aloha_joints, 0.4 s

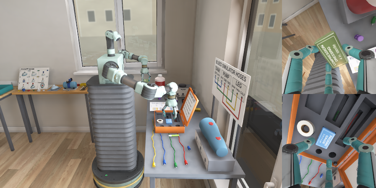R joints 72 36 -89 92 -135 97 -150, 518 -193 108, 0 0 -100, 100 -4 0, 84, tips 0 -50 147, 43 25 147, -43 25 147. L joints 78 97 -90 124 -124 96 3, 285 487 205, 0 0 -100, 100 9 0, 66, tips 0 47 147, 32 -20 146, -32 -21 146. Torso joints 445. Base. Camera 360 -1591 828, -6 93 -35, 100 5 -3
[1.369, 1.697, -1.562, 2.161, -2.166, 1.676, 0.052, 0.47, 0.000, 0.047, 0.147, 0.032, -0.020, 0.146, -0.032, -0.021, 0.146, 1.261, 0.627, -1.550, 1.599, -2.351, 1.700, -2.627, 0.59, 0.000, -0.050, 0.147, 0.043, 0.025, 0.147, -0.043, 0.025, 0.147, 0.445, 0.000, 0.000, 0.000]

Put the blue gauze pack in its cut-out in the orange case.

[1.369, 1.697, -1.562, 2.161, -2.166, 1.677, 0.052, 0.36, 0.000, 0.036, 0.146, 0.032, -0.014, 0.145, -0.031, -0.013, 0.145, 1.249, 0.657, -1.494, 1.612, -2.371, 1.752, -2.350, 0.59, 0.000, -0.050, 0.147, 0.044, 0.025, 0.147, -0.043, 0.025, 0.146, 0.445, 0.000, 0.000, 0.000]
